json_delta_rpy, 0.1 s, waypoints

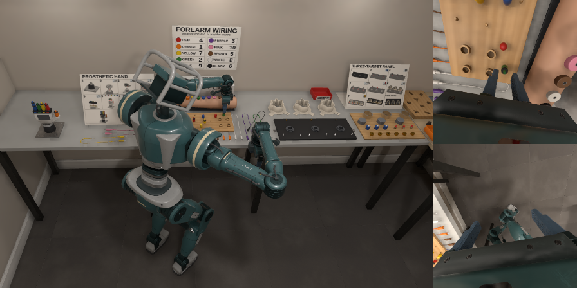R 290 -343 962, 0 0 -100, -71 -70 0, 110. L 619 66 868, 0 0 -100, 78 62 0, 28. Base. Camera -728 -755 2120, 60 38 -71, 59 -81 6

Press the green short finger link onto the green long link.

{"right": {"position": {"x": 0.1, "y": -0.2, "z": 0.4}}, "left": {"position": {"x": -1.7, "y": -1.2, "z": -9.3}, "grip": 0.26}, "base": {"forward": 0.5, "left": -0.2, "turn_left": 0.0}}
